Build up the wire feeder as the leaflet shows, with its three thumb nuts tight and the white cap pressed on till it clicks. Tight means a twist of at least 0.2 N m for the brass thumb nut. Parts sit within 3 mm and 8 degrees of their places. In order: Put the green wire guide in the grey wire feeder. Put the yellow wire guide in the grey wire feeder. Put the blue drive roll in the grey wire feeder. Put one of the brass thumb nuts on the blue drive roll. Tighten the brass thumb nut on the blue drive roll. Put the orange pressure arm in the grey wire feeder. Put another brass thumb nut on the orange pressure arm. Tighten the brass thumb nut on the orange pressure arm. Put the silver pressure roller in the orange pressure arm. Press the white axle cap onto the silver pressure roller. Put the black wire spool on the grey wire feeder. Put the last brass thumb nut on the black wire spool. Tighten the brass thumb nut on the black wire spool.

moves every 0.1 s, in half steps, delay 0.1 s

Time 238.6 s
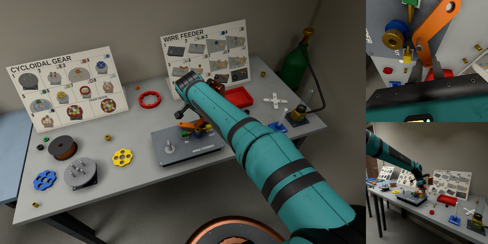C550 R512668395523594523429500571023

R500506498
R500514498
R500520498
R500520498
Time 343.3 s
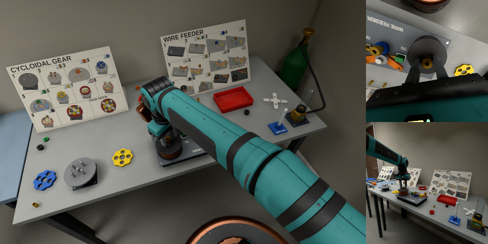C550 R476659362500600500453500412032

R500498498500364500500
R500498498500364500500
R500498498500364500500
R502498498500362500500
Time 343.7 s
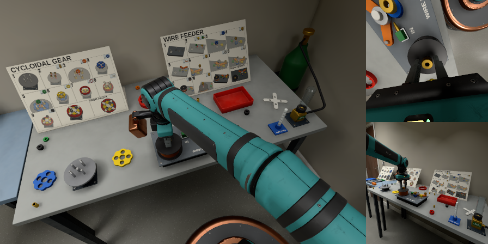C550 R476659362500600501523501403032

R502498500498362500500
R502498498500364500500
R500498498500364498500
R500498498500364498500
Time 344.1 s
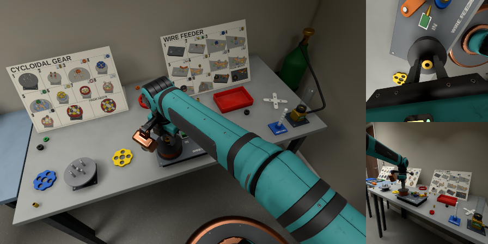C550 R476659362500600500588501452032

R500498498500362498500
R502498500500370500500
R502498498500410500500
R502496498500454500500
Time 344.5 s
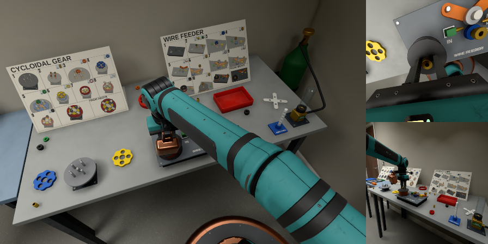C550 R476659362500600501595500531032

R500498498
hold
hold
R500498498500502500468
hold
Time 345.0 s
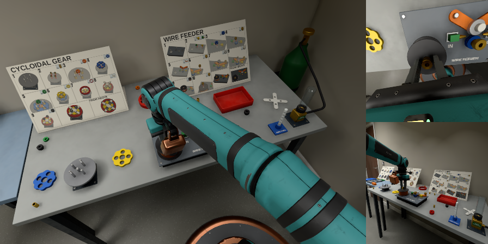C550 R476659362500600500591500542032

hold
hold
hold
hold
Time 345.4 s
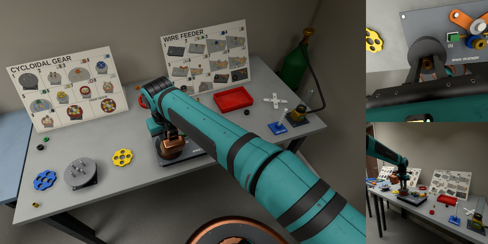C550 R476659362500600500591500541024

hold
hold
R502498498500508500500
R502498498500546500500
R502498498500590500500
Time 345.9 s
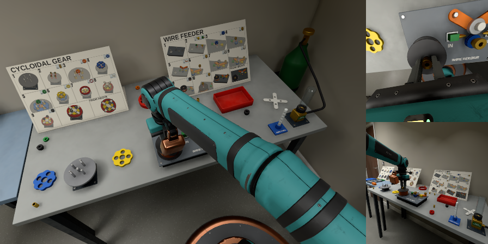C550 R476659362500600500592500539024

R502498498500624500500
R500498498500634500500
R500498498500638500500
R500498498500638500500
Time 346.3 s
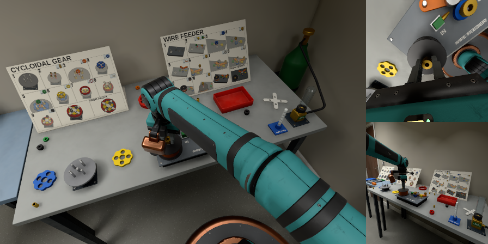C550 R477659362500600500595500469024

R500498498500638500500
R500498498500636500500
R500498498500636500500
R500498498502636500500
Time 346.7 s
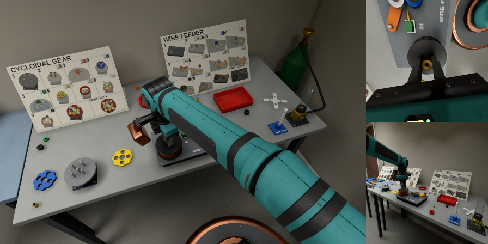C550 R477659362500600500530500405024

R500498500502638500500
R500498500502638500500
R500498500502638500500
R500498500502636500500
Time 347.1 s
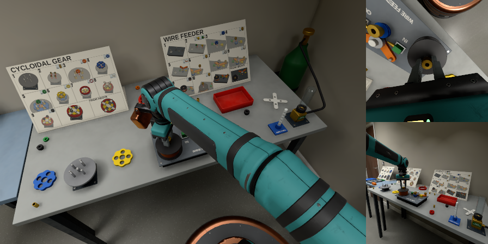C550 R477659361500600500459500409024

R500498500502636500500
R500498500502636500500
R500498500502638500500
R500498500502638500500
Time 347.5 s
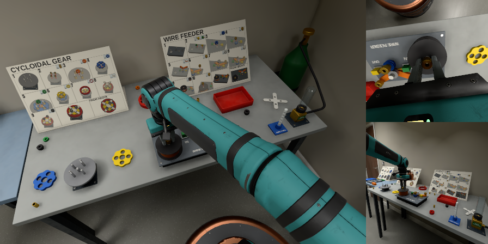C550 R476659361500600500402500479024

R500498500502638500500
R500498500502636500500
R500498500502636500500
R502498500500638500500
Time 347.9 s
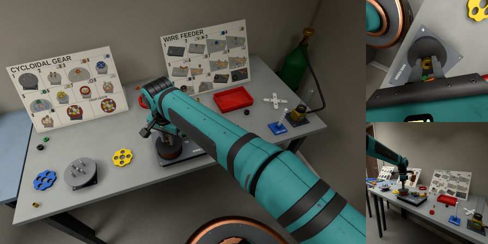C550 R476659361500600500413500550024

R502498500500638500500
R502498500500638500500
R502498500500636500500
R502498500500636500500
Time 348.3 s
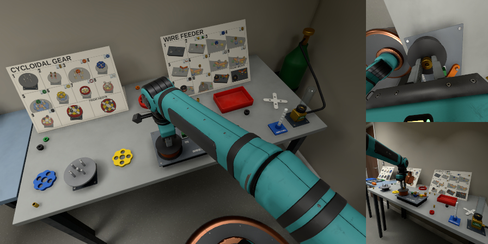C550 R476659362500600500490500599024

R502498500500636500500
R502498500500630500500
R502498498500592500500
hold
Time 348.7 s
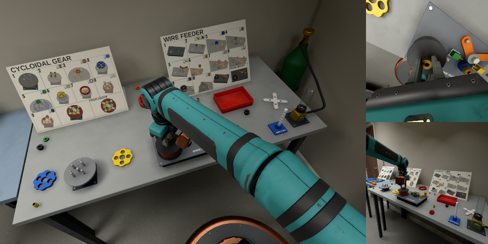C550 R476659362500600500557500582024

R502498498500512500500
hold
hold
R502498498500500500510
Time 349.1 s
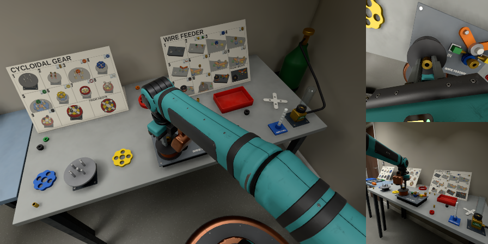C550 R476659362500600500566500575024

R502498498500500500508
hold
hold
R500498498500492500500
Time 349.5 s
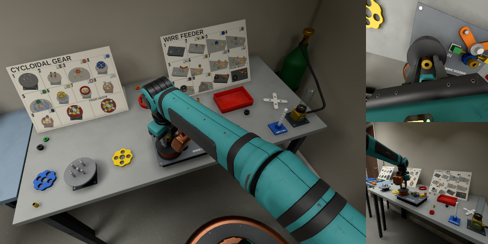C550 R477659362500600500566500575032

R500498498500454500500
R500498498500408500500
R502498500500376500500
R502498500500364500500
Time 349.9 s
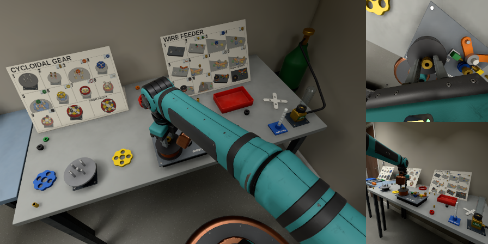C550 R476659362500600500538500593032

R502498498500362500500
R500498498502362500500
R500498498502364500500
R500498498502364500500
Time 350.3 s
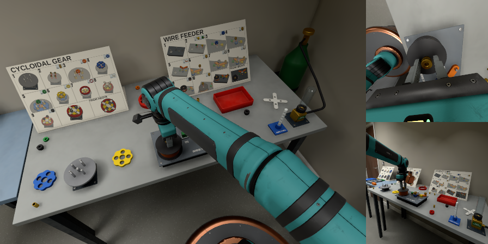C550 R476659362500600500448500585032

R502498498500362500500
R502496498500362500500
R502496498500362500500
R500498498500364500500
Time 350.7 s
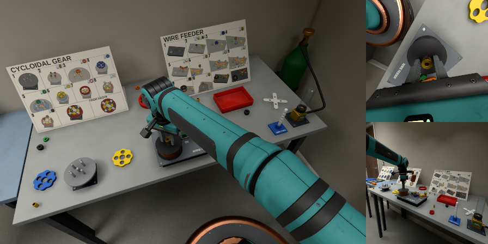C550 R477659362500600500404500528032

R500498498500364500500
R500498498500364500500
R502498498500362500500
R502498498500362500500
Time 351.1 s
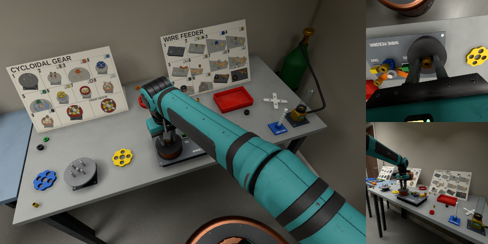C550 R476659362501600500415501448032

R502498500500362502500
R500498500500364502500
R502498498500364500500
R500498498500364500500
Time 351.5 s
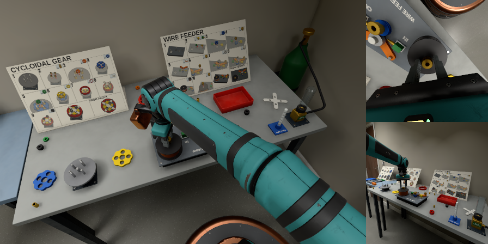C550 R476659362500600500492500400032

R502498498500364500500
R500498500500364500500
R502498498500362500500
R500498498500362498500
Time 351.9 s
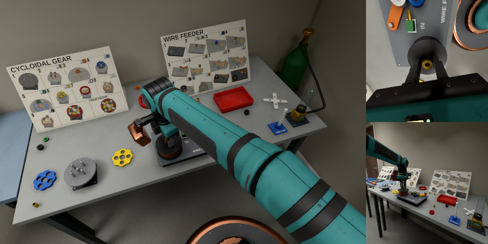C550 R476659362500600501560501420032

R502498498500362498500
R500498498500364498500
R502498498498364500500
R500498498498370500500
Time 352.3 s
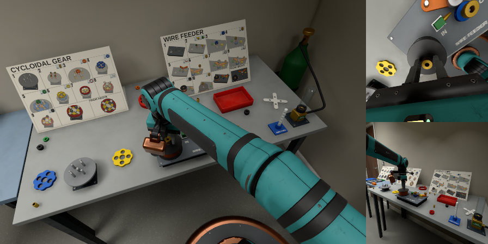C550 R476659362500600501600500492032

R500498500500408500500
R500498498
hold
hold
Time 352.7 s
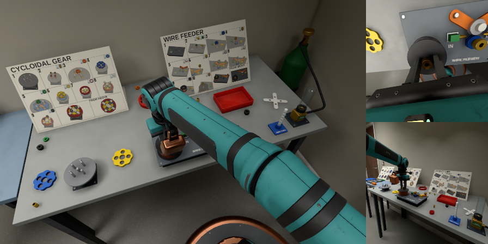C550 R476659362500600500591500542032

hold
R502498500500500500468
hold
hold
hold
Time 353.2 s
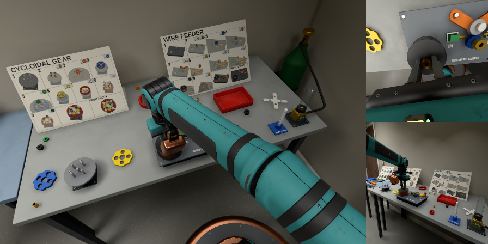C550 R476659362500600500591500542024

R500498498500508500500
R500498498500544500500
R500498498500586500500
R500498498500618500500
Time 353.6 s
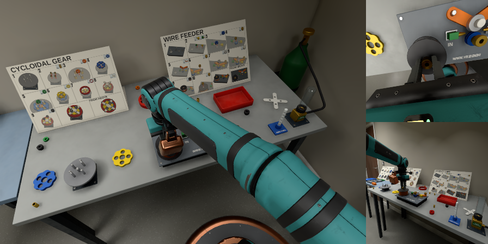C550 R476659362500600500598500521024

R500498498500628500500
R500498498500630500500
R500498498500630502500
R500498498500630502500
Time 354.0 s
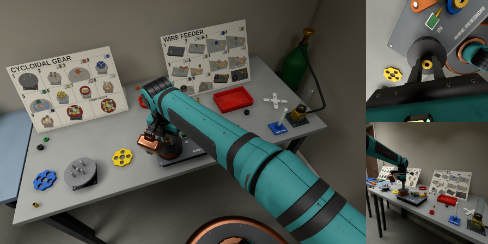C550 R477659362500600500584500445024

R500498498500630502500
R500498500500630500500
R500498500502630500500
R500498500502630500500
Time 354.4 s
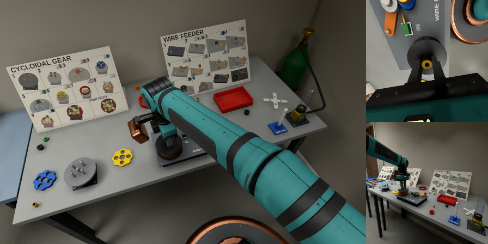C550 R477659362500600500529500404024

R500498500502630500500
R500498500502630500500
R500498500502630500500
R500498500502630500500
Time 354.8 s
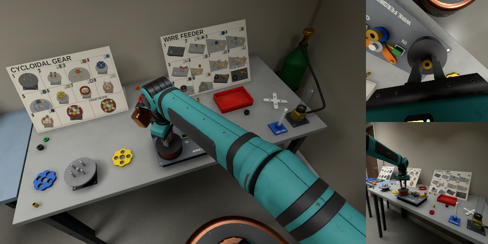C550 R477660361500600500452500412024

R500498500502630500500
R500498498502630500500
R500498498502626500500
R502498498502610500500
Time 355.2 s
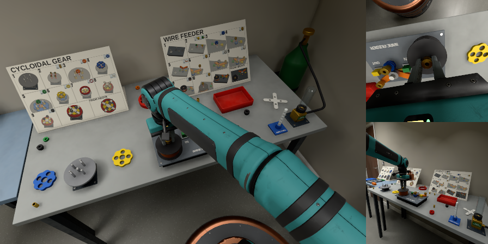C550 R476660362500600500404500471025

R502498498500590500500
R500498498500576500500
R500498498500570500500
R500498498500570500500
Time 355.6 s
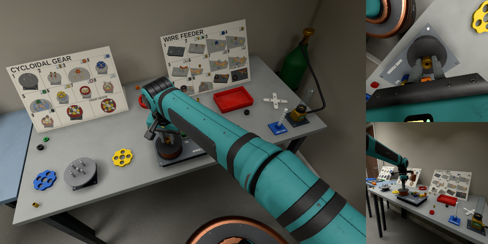C550 R477660362500600500403500526025

R500498498500566500500
R500498498500546500500
R500498498500524500500
hold
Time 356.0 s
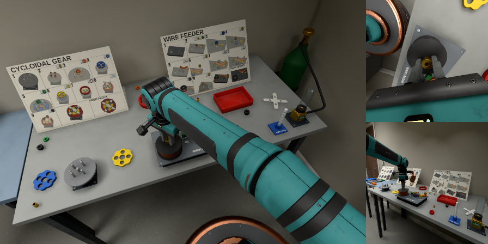C550 R477660362500600500418500558024

hold
hold
R500498498500516500500
R500498498500528500500
R500498498500528500500
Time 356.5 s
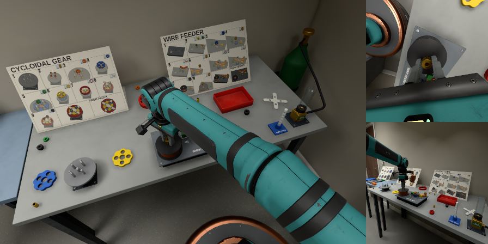C550 R477660362500600500421500562024

hold
hold
hold
R500498500500502500510
R500498500500502500508
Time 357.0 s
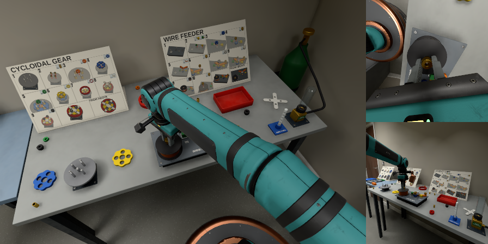C550 R476660362500600500427500569024

hold
hold
hold
hold
R502468496502498502500
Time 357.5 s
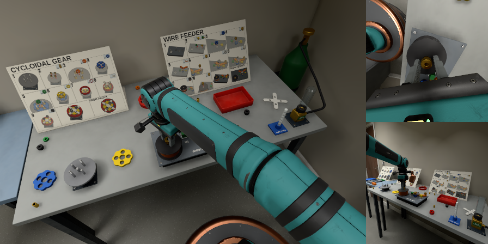C550 R476660362501600500428500569032

R504440494504496504500
R511418484510484508500
R517420477518474511500
R524428469523464513500
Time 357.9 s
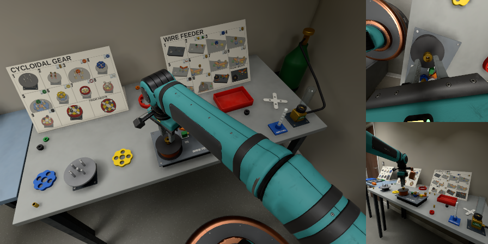C550 R477650361498600503424496565032

R526434467525462513500
R526440467525462511500
R524444467526464509540
R519452471522468507540
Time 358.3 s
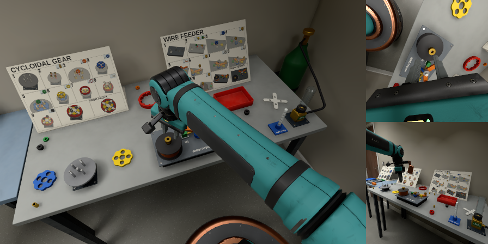C550 R481639355488598516413482545032

R517462475518474505540
R511476486512484503521
hold
hold
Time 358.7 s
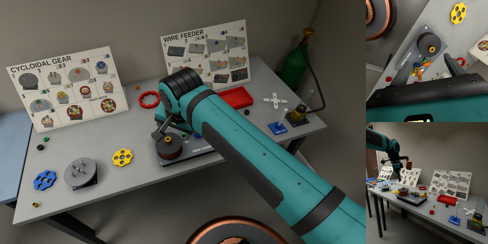C550 R484633351482595524408475530080

R500500498
hold
hold
hold
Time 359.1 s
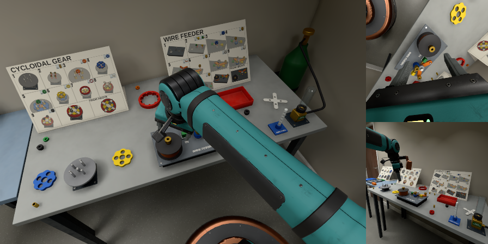C550 R484633351482595525408475529080

hold
hold
hold
hold
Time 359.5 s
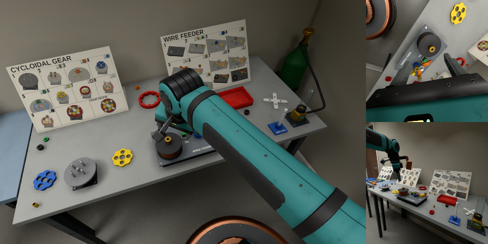C550 R484633351482595525408475529080

done
